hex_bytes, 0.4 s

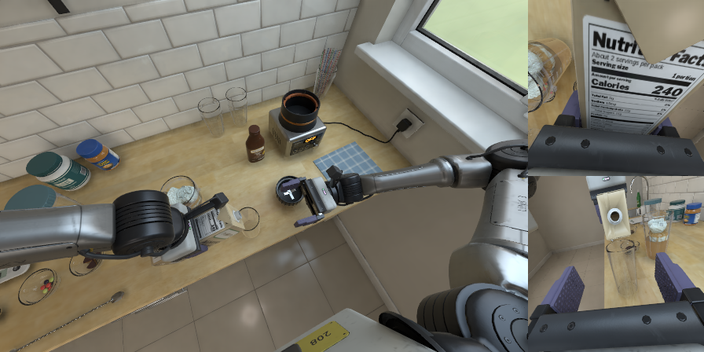R 76 456 148, -95 -6 -31, -31 0 95, 94. L -163 432 62, 7 100 3, 40 0 -92, 60. Camera 621, 0 89 46, 100 0 0

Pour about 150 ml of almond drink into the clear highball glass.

8008008008008008000077FA7FC7EF7FB7BC7FF7A7
